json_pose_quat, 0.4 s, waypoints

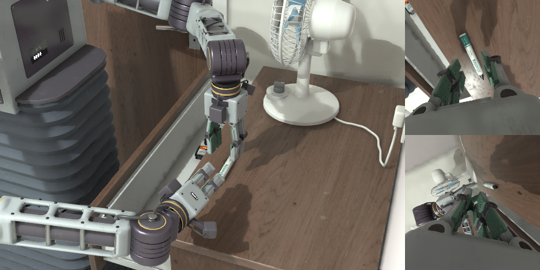R 634 -218 1044, 7 99 -16, -64 -7 -76, 15. L 617 -65 1020, 0 1 -100, 99 -14 0, 46. Camera 972 -1040 1770, -32 76 -57, 93 38 -2
{"right": {"position": [0.634, -0.218, 1.044], "rotation": [0.619, -0.705, 0.284, 0.197], "gripper": 0.015}, "left": {"position": [0.617, -0.065, 1.020], "rotation": [0.004, -0.754, -0.657, -0.001], "gripper": 0.046}}

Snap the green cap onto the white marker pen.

{"right": {"position": [0.634, -0.218, 1.045], "rotation": [0.673, -0.675, 0.214, 0.213], "gripper": 0.000}, "left": {"position": [0.622, -0.073, 1.009], "rotation": [-0.001, -0.708, -0.706, -0.001]}}
